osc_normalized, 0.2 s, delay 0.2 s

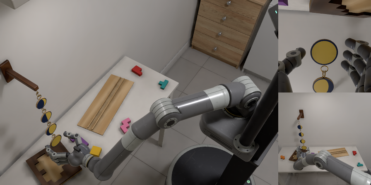R 635 629 122, 98 11 -14, -11 99 0, 88, tips 0 -57 176, 30 54 178, 0 54 178, -30 54 178. Base. Camera -110 957 1434, 39 -49 -78, -76 -64 2

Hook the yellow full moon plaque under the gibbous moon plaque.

[-0.131, -0.021, 0.031, -0.008, 0.028, 0.004, -0.15, 0.000, 0.000, 0.000, 0.000, 0.000, 0.000, 0.000, 0.000, 0.000, 0.000, 0.000, 0.000, 0.000, 0.000, 0.000]
